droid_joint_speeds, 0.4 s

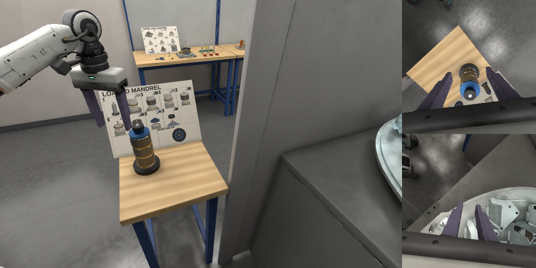R joints 95 69 -74 94 -83 96 -58, 490 -373 301, 20 16 -97, 98 -10 18, 29. L joints 92 68 -72 81 -93 109 -153, 467 477 280, 1 1 -100, -24 97 1, 80. Torso joints 403. Base. Camera 149 37 588, 73 34 -59, 42 -91 0

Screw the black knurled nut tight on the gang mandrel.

[0.00, 0.00, 0.00, 0.01, 0.00, 0.00, 0.00, 0.77, 0.00, 0.12, 0.03, 0.20, 0.06, 0.04, 0.08, 0.37, 0.000, 0.000, 0.000, 0.000]
